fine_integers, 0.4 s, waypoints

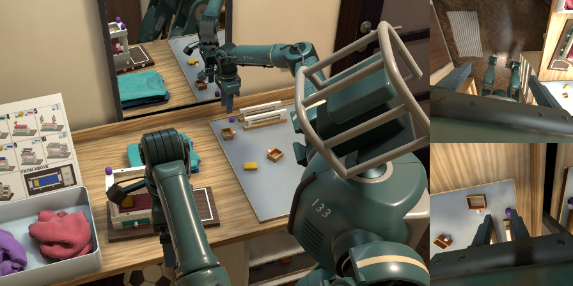R 242 -745 92, 1 0 -100, 31 -95 0, 35. L 405 95 435, 0 0 -100, 0 -100 0, 110. Base. Camera 349 737 1205, -3 -76 -65, -100 6 -1
24195,-74525,9199,-30998,-4867,-96,3488,40539,9502,43511,31406,12,13,11000,0,0,0

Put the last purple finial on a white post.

22341,-76594,6254,-31192,-4098,19,3488,40580,9525,43465,31412,15,3,11000,-19,21,-3
